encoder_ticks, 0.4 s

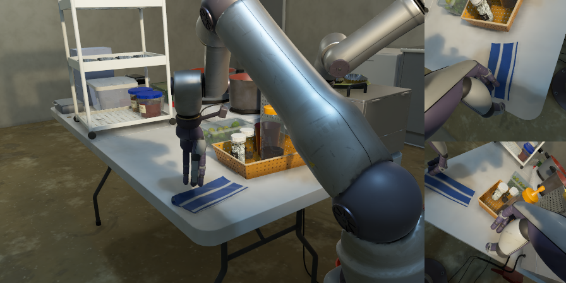R joints -37 45 98 -44 32 49, 522 67 157, -20 -7 -98, 91 35 -21, 35, tips 17 26 137, 25 77 138, 6 77 138, -14 78 134. L joints 10 35 98 -27 38 -7, 497 379 80, -44 14 -89, -86 23 46, 42, tips 17 -22 137, 25 -81 139, 5 -81 138, -15 -81 134. Camera -368 519 481, 93 -20 -32, -22 -98 -3
1629,2556,3165,1545,2409,2603,35,17,26,137,25,77,138,6,77,138,-14,78,134,2158,2443,3159,1736,2481,1971,42,17,-22,137,25,-81,139,5,-81,138,-15,-81,134

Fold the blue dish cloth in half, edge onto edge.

1628,2557,3162,1545,2413,2605,35,17,26,137,25,78,138,5,78,138,-15,78,134,2174,2451,3078,1901,2504,1649,42,16,-22,137,25,-81,139,5,-81,138,-14,-81,133
